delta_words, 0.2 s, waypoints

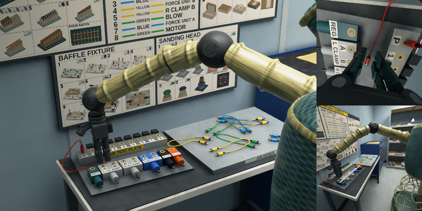R -224 869 1497, 6 100 1, -29 1 96, 25. Base. Camera 931, -1 41 91, 100 2 0

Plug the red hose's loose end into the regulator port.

R right 1 down 20 away 1 tipaway 0 B500500500
